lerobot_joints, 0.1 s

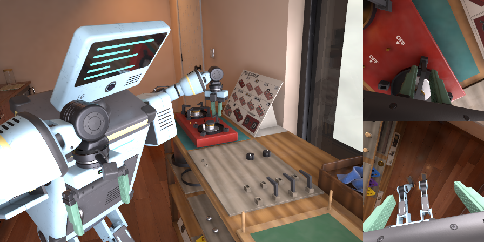R joints 138 45 -79 125 -62 102 -95, 352 -175 1110, 0 0 -100, 0 -100 0, 110. L joints -56 49 103 89 85 -109 54, 55 743 1010, 0 0 -100, 99 13 0, 24. Torso joints 409. Base. Camera 818 -445 1479, -61 72 -33, 78 62 -8
{"right_j1.pos": 137.9, "right_j2.pos": 45.5, "right_j3.pos": -78.6, "right_j4.pos": 125.4, "right_j5.pos": -61.7, "right_j6.pos": 102.1, "right_j7.pos": -95.4, "right_grip.pos": 100, "left_j1.pos": -56.3, "left_j2.pos": 48.5, "left_j3.pos": 103.3, "left_j4.pos": 89.3, "left_j5.pos": 84.8, "left_j6.pos": -108.9, "left_j7.pos": 54.0, "left_grip.pos": 21, "t1.pos": 409.0, "forward.pos": 0.0, "left.pos": 0.0, "turn_left.pos": 0.0}

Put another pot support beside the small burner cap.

{"right_j1.pos": 137.8, "right_j2.pos": 45.5, "right_j3.pos": -78.6, "right_j4.pos": 125.4, "right_j5.pos": -61.7, "right_j6.pos": 102.1, "right_j7.pos": -95.5, "right_grip.pos": 100, "left_j1.pos": -58.3, "left_j2.pos": 50.9, "left_j3.pos": 109.6, "left_j4.pos": 90.8, "left_j5.pos": 86.9, "left_j6.pos": -113.9, "left_j7.pos": 53.6, "left_grip.pos": 21, "t1.pos": 409.1, "forward.pos": 0.1, "left.pos": 0.0, "turn_left.pos": 0.0}
